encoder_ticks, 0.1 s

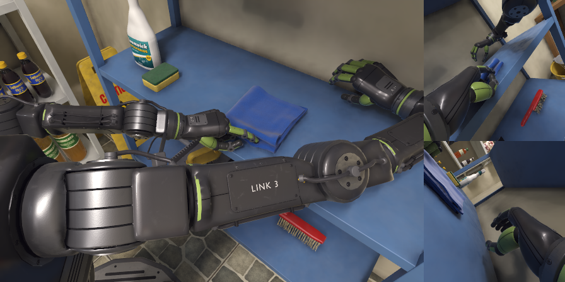R joints 35 72 3 20 134 -97 -113, 405 -676 503, 75 23 -62, 40 58 71, 36, tips 15 21 124, 21 72 126, 4 72 125, -13 72 121, -28 74 109. L joints 70 -20 -92 78 41 -29 34, 296 -392 433, 5 -49 -87, -11 86 -49, 0, tips 33 -78 95, 29 -110 121, 5 -40 64, -10 -38 58, -22 -37 55. Torso joints 243. Camera -131 -346 938, 67 0 -74, -6 -100 -5
2442,2865,2085,2272,3574,947,764,36,15,21,124,21,72,126,4,72,125,-13,72,121,-28,74,109,2848,1818,1004,2939,2510,1721,2431,0,33,-78,95,29,-110,121,5,-40,64,-10,-38,58,-22,-37,55,243

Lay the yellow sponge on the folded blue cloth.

2285,2882,2161,2395,3626,1004,817,81,15,-3,124,21,96,126,4,96,125,-13,96,122,-28,96,106,2856,1830,1013,2969,2507,1698,2440,0,33,-77,96,28,-107,122,5,-40,65,-10,-37,58,-22,-37,55,243
